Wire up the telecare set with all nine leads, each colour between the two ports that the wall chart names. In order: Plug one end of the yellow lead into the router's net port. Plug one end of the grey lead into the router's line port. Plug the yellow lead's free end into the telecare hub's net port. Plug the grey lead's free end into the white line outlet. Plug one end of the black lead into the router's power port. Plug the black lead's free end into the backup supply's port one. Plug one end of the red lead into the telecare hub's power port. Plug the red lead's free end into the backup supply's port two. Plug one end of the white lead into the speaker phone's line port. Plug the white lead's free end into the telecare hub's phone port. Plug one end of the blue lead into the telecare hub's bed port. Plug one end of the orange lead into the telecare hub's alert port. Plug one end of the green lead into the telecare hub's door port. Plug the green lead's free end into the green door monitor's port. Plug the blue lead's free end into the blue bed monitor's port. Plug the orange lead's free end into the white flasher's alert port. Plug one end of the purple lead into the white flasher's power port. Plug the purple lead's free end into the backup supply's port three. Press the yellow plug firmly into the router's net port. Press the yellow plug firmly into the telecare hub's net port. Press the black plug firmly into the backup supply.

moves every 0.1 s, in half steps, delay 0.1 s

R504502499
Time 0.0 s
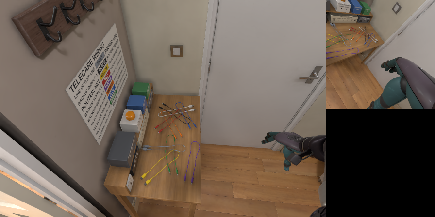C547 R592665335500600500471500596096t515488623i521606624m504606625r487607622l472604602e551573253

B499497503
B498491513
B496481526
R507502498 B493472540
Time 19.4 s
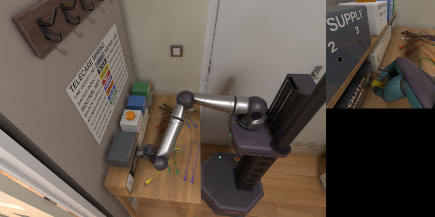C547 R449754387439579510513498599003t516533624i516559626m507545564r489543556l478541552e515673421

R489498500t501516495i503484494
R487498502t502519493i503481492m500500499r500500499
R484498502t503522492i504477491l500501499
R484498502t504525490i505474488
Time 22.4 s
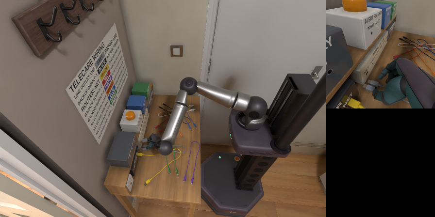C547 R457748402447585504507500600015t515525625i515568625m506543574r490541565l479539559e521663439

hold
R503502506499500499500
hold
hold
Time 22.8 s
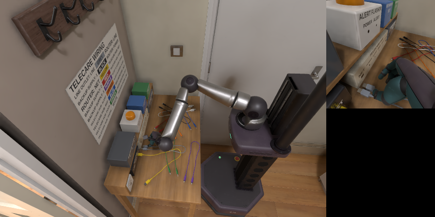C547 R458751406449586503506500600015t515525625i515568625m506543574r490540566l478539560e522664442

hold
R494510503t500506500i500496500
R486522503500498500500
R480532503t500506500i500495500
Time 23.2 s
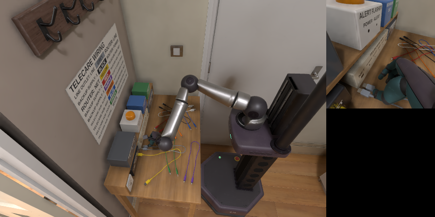C547 R458751406450586502506501600012t515528625i515567625m506543574r490540566l478539560e522664442

R480532503t500505500i500495500
R483528503t500505500i500495500
R486522503t500505500i500495500
R490514502t500505500i500495500
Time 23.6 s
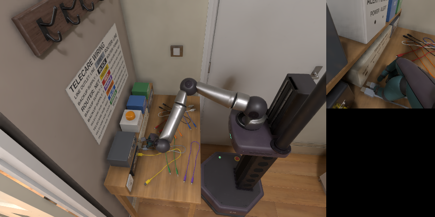C547 R454757406450586502505501600002t515535625i516561626m506543574r490540566l478539560e521668441

Rt500505500i501495500
Rt500505500i501495500
Rt500505500i501494500
Rt500503499i500497500
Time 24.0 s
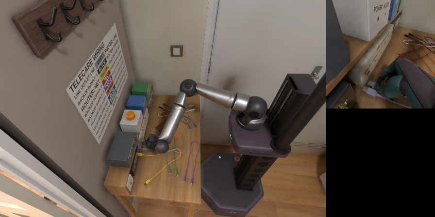C547 R453758406450586502505501600000t515540625i516555626m506543574r490540566l478539560e520669440

Rt500508497i501493497m500500499r500500499l501500499
Rt501515495i502486495m501500497r500500497l501500497
Rt501519493i503484493
Rt502525491i504480491m500500497r500500497l500500497
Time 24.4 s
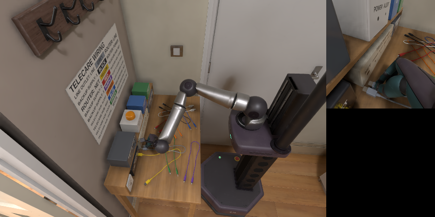C547 R453758406450586502505501600000t516540625i517550625m506543572r490540564l479539558e520669440

R504502501t502526491m500500497r500500497l500500498
R511502503500496500500t501524492i503483493m500500497l501501498
R520502505501490499500t502525491i504480491m500500497r500500497l501501498
R533502509501480499500t502525490m500500497l500501498
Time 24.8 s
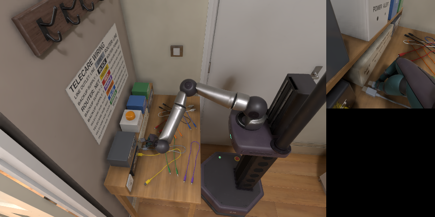C547 R454758406450586502504501600000t516543626i517552626m506543569r490540561l479540555e521669440

R543502513500474500500i504478490m500500497r500501497l500500498
R548502519500470500500m500500497l500500498e528478552
R549502525500468500500r500501498l500501498
R547502529500466500500m500501498
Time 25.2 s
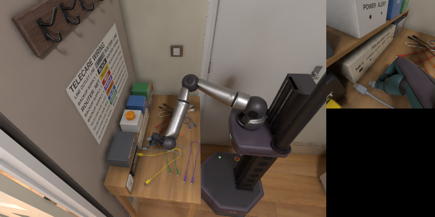C547 R460758408450586495490500599000t516543625i516553626m506543565r490541558l479540552e524665446

R547502532500466500500r500501499
R546502533500466500500
R542502532500468500500m500501499r500501499
R534500525500474500500r499501499
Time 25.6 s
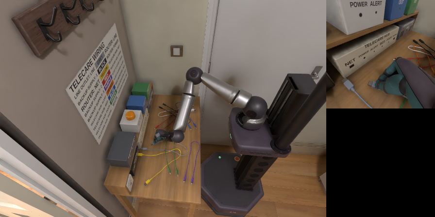C547 R467759413452586485471500596000t516543625i516553626m506544563r490542557l478541551e530660455

R524500518500480500500
R516502510r500501499
hold
R506502503
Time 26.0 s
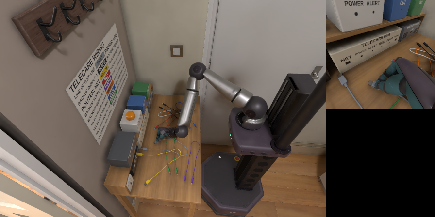C547 R471758416453586480461500592000t516543625i516553626m506545563r490543556l478541551e535657460

hold
hold
hold
R510492504
R513480501500502500500t501523491i504478491e509490505
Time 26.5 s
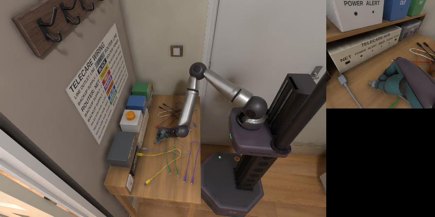C547 R471758416453586480460500592000t516543625i516553626m506545563r490543556l478541551e535657461

R495464482499512504500t501514494i503486494m500499503r500499502l500500501
R469456457497524509500t501496499i500503499m500498507r500498506l501498505
R445466436496534513500t501487499i498515500m500499507r500497507
R435484429496536513500t500483499i498516500m500500506r500499507l501498506
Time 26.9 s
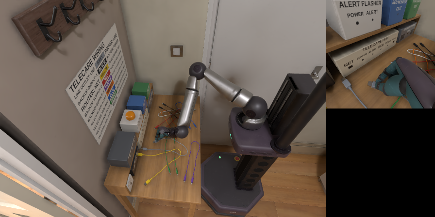C547 R469753412450585483468500595000t516542625i517554626m506543568r490541560l479540554e534656459

R441500440497530511500t499486500i498511500m500500506
R453508457497522509500m500499503r500500502l500500502
R473508476500512506500m500500502r500500502l500500501
Rl500500501
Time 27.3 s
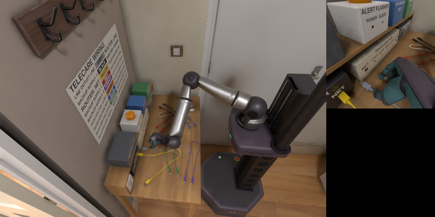C547 R459753403442581490484500599014t515526624i515567625m506543574r490540565l479539559e525662447

hold
hold
hold
R511492500500504500500
R518484498499510501500e500500500
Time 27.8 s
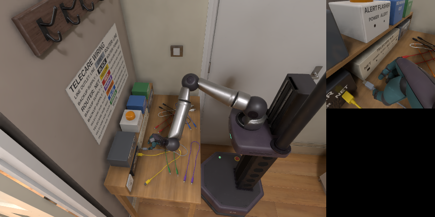C547 R458753402442581492485500599015t515526624i515568625m506543574r490540566l479539560e523663445

R517484494499522501500e493510487
R506490494499532501500
R494504494500534500500
R490512496499528499500
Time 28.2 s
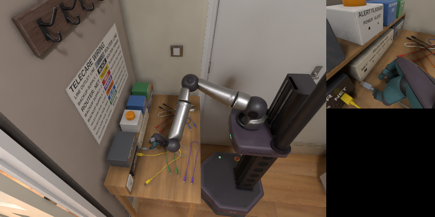C547 R460751402441580497495500600015t515526624i515568625m506543574r490540566l479539560e523664443

R493512499
R496506501500508500500
hold
hold
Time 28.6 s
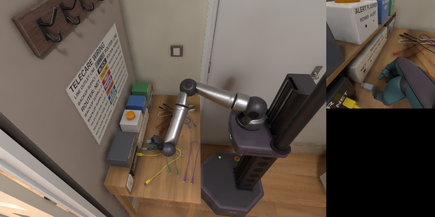C547 R458753401441581504508501600015t515526624i515568625m506543574r490540566l479539560e520668439

hold
R486516500
R472530501500498500500
R466538501
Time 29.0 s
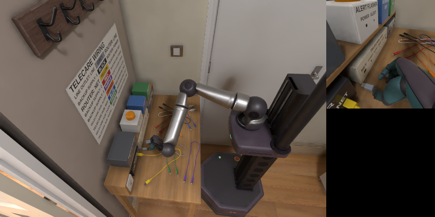C547 R457754402441581505508500600015t515526624i515568625m506543574r490540566l479539560e520668438

R473534502
R483524503
R490516502
hold
